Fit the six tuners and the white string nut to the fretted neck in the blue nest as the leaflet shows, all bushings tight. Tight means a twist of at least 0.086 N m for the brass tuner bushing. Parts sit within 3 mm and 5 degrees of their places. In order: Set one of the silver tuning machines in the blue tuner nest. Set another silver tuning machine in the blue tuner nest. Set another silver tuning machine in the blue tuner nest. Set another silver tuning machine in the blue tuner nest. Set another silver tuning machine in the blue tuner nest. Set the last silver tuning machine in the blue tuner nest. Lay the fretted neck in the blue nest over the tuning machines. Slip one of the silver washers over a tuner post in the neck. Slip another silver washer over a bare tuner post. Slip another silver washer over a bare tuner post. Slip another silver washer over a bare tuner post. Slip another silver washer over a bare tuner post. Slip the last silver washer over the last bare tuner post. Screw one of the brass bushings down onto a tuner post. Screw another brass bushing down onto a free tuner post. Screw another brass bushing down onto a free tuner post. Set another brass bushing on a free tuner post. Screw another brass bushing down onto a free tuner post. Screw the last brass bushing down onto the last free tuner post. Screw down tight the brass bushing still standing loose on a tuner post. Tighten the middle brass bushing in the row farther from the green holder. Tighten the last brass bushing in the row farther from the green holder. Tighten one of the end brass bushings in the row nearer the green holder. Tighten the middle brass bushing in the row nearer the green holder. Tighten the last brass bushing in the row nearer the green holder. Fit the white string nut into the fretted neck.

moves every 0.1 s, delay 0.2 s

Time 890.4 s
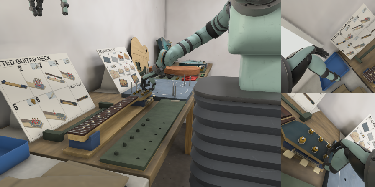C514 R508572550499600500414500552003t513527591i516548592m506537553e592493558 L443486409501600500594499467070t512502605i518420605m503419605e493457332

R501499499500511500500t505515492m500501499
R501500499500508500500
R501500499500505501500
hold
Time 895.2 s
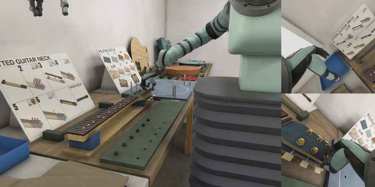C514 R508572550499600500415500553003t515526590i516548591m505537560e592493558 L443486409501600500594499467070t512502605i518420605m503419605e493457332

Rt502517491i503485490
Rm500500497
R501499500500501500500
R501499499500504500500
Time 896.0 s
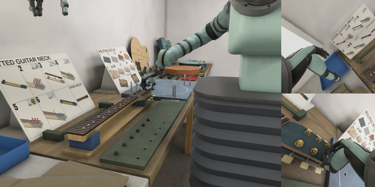C514 R508571550499600500421500561003t514527591i516548592m505537554e592495557 L443486409501600500594499467070t512502605i518420605m503419605e493457332

R501499499500511500500
R502499499500511500500
R502499500501511500500
R502499500500511500500
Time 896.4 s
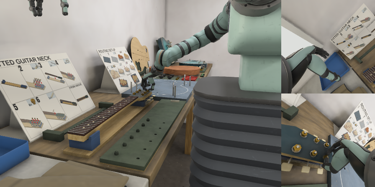C514 R508571550499600499432500573003t512527591i516548592m505538553e590497556 L443486409501600500594499467070t512502605i518420605m503419605e493457332

R502499500500511500500
R502500500500511500500
R502500500500511500500t507517490
R503500500500509500500
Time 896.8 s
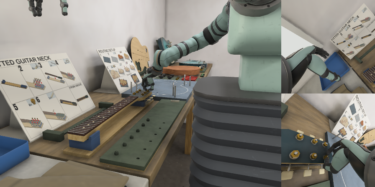C514 R508571550499600500445500583003t511527591i516548592m505538553e588500555 L443486408501600500594499467070t512502605i518420605m503419605e493457332

R502500500500505500500
hold
R503500500500501500500
hold
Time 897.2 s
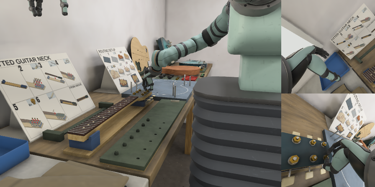C514 R508571550499600500452500588003t511527591i516548592m505538553e587502554 L443486408501600500594499467070t512502605i518420605m503419605e493457332

hold
Rt505509496i501492496
Rt500501500i500499500
Rt500499500i500501500
R502500500t500498500i500502500
Rt500497500i500503500
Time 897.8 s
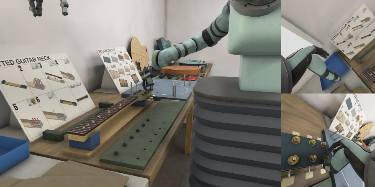C514 R509571550499600500452500588004t511527591i517549592m505538553e587502554 L443486408501600500594499467070t512502605i518420605m503419605e493457332

Rt500496500i500503500
Rt501497500i498506500m500499503
Rt502499500i498504499m500499506
Rt503500500m500499506
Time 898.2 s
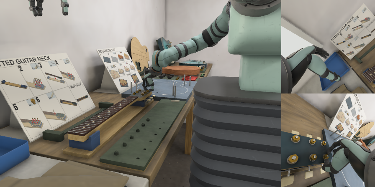C514 R509572551500600500453500588009t511523591i516552592m505537554e587502554 L443486409501600500594499467070t512502605i518420605m503419605e493457332

Rm500500505
R501498499t502501500m500500504
hold
hold
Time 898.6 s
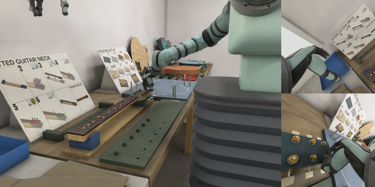C514 R509572550500600500452500588010t514524591i515555591m505536561e587502554 L443486409501600500594499467070t512502605i518420605m503419605e493457332

R501498500
R501496500500499500500
R501494499500498500500
R501493499500497501500t500499500i500501500
R502492499500495501500
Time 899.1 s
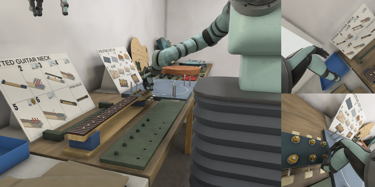C514 R509571550500600500451500587009t514524591i515555591m505536562e587501555 L443486409501600500594499467070t512502605i518420605m503419605e493457332

R505491498500493500500t500497500i499502500
R509492498500490500500
R513495496500488500500t500497500i500503500e513485506
R517497495500486500500t500497500i500503500
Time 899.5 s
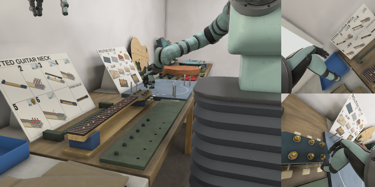C514 R511568550499600500442500581012t514522591i514557591m505536562e591497556 L443486409501600500594499467070t512502605i518420605m503419605e493457332

R521498495500484500500
R523499494500483500500t499496500i499504500
R523499493500482500500i499502500
R523499493500482500500t499495500i499505500
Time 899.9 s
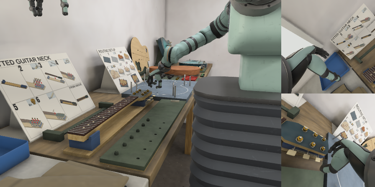C514 R519567547499600500424499565017t514519591i514560592m505536562e599490559 L443486409501600500594499467070t512502605i518420605m503419605e493457332

R523499493500483500500t500498500i500502500
R523500493499484500500t499495500i499505500
R522502494499484500500t500498500i500502500
R521504494500486500500t499496500i500504500
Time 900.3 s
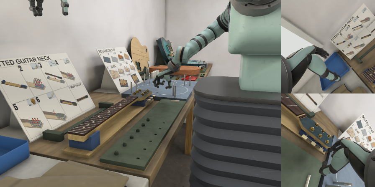C514 R529567544499600500409499542023t513515591i513564592m505536562e608482559 L443486409501600500594499467070t512502605i518420605m503419605e493457332

R519506494500488500500
R517508494499489500500t500498500
R516510495499491500500
R514510496500493500500
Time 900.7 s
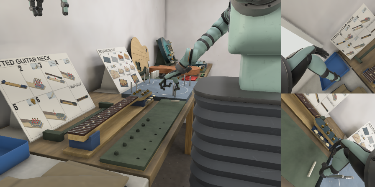C514 R537571542499600500403499524028t513511591i513568592m505536562e613478559 L443486409501600500594499467070t512502605i518420605m503419605e493457332

R511509497500494500500
R508509498500496500500
R505509498500498500500
R503507498
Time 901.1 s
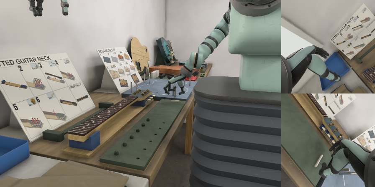C514 R542576541499600499401499514029t513511591i513568592m505536562e615480558 L443486409501600500594499467070t512502605i518420605m503419605e493457332

R501506499
R500503499
R501501499
hold
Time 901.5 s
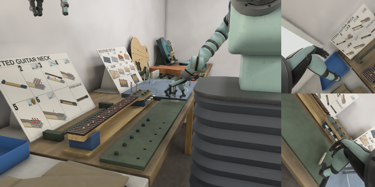C514 R543579540499600499401499514029t513511591i513568592m505536562e615483558 L443486409501600500594499467070t512502605i518420605m503419605e493457332

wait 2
R500499500
R500500499
R501501499
R501502499i500499500
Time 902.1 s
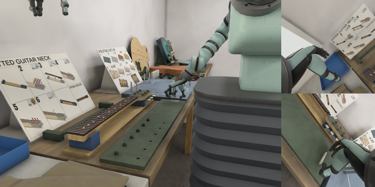C514 R543579540499600499401499514029t513511591i513568592m505536562e615483558 L443486409501600500594499467070t512502605i518420605m503419605e493457332

R501502498
R501502499
R501502499
R501502499
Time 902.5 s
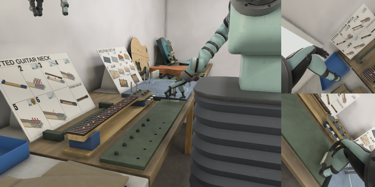C514 R543581540499600499401499514028t513511591i513567592m505536562e615485558 L443486409501600500594499467070t512502605i518420605m503419605e493457332

hold
R500500499
hold
hold
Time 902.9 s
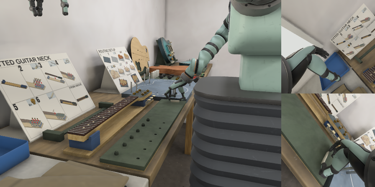C514 R543582540499600499401499514028t513511591i513567592m505536562e615486557 L443486409501600500594499467070t512502605i518420605m503419605e493457332

hold
Rt501505500i500495500
hold
Ri500495500
Rt499500500i500499500
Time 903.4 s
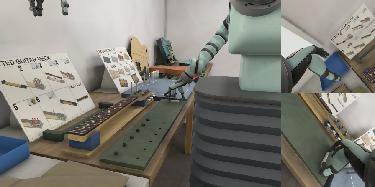C514 R542582540499600499401499514024t514514591i513564592m505536562e615486557 L443486409501600500594499467070t512502605i518420605m503419605e493457332

Rt500502499i501496498m500500499
Ri501497499m500500498
Rt500504499i500496499m500500497
Rt500505499i500495499
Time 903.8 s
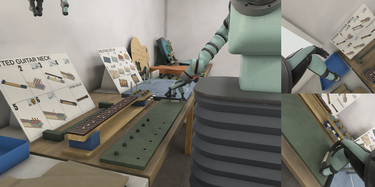C514 R542582540499600499401499514024t513514591i514564591m505536561e615486557 L443486409501600500594499467070t512502605i518420605m503419605e493457332

Ri501494499m500500497
Rt500506499
Ri501493498m500500497
Rt500507498i501492498
Rt500508498i501491498
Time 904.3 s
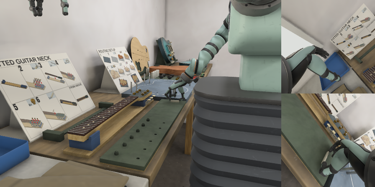C514 R542582540499600499401499514024t513514591i514564591m505536557e615486557 L443486409501600500594499467070t512502605i518420605m503419605e493457332

R501499500t500509498m500501498
R501498500i501490497
R501496500t501510498
R501495499t501511497i502489496
R501494499
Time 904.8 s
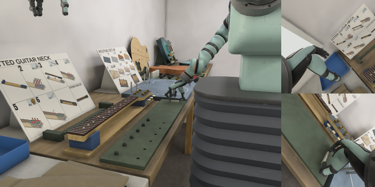C514 R543582540499600499401499514024t513514591i513564592m505537554e615485558 L443486409501600500594499467070t512502605i518420605m503419605e493457332

R501493499
R501493499t501512497i502488496m500500499
R501494500
R500495500
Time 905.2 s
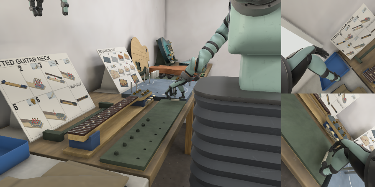C514 R543580540499600499401499514024t513514591i514564592m505537554e615483558 L443486409501600500594499467070t512502605i518420605m503419605e493457332

hold
R501498499
hold
hold
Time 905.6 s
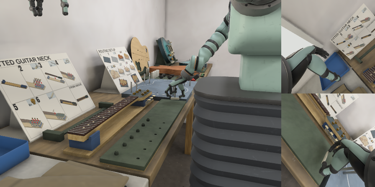C514 R543578540499600499401499514024t513514591i514564592m505537553e615482558 L443486409501600500594499467070t512502605i518420605m503419605e493457332

R500498498
R499498497
R497497496
R495496495500501500500
R494495493e493500502
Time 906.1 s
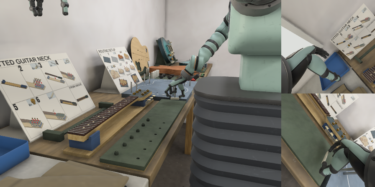C514 R542578539499600499401499514024t513514591i514564592m505537553e615482558 L443486409501600500594499467070t512502605i518420605m503419605e493457332

R493494491500501500500
R491493490500502500500
R490492489500502500500
R490493488
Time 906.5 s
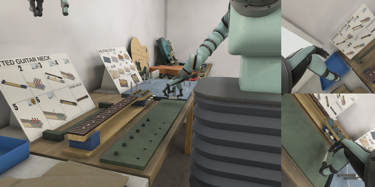C514 R538576536499600499401499516024t513514591i514564592m505537553e612483559 L443486409501600500594499467070t512502605i518420605m503419605e493457332

R490493489499502501500
R490493489
R490493488500502500500
R490493488500502500500
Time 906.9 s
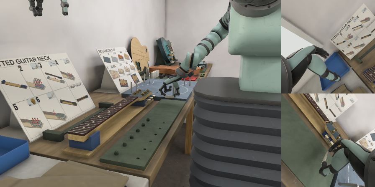C514 R533573531499600498402499519024t513514591i514564592m505537553e609486559 L443486409501600500594499467070t512502605i518420605m503419605e493457332

R489493488500502500500
R489493489500502500500
R489494489500502501500t501510497i501491497m500500499
R488494490500502501500i500495500
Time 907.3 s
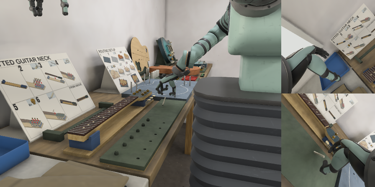C514 R528571526499600498402499522009t514524589i515553588m505537553e605490558 L443486409501600500594499467070t512502605i518420605m503419605e493457332

R487494491499502500500t500495502i498507504m500499506
R487495492499502500500
R487496493500502500500
R486495493500502501500m500500505
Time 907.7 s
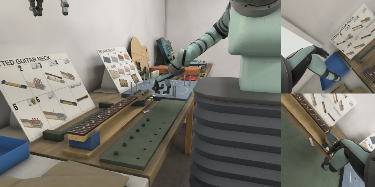C514 R522569522498600497403499525010t514523589i514556591m505536557e601494558 L443486409501600500594499467070t512502605i518420605m503419605e493457332

R486495493500503501500t500498501i500501500
R486495493e485505497
R486495493499502500500
R486495493499502500500
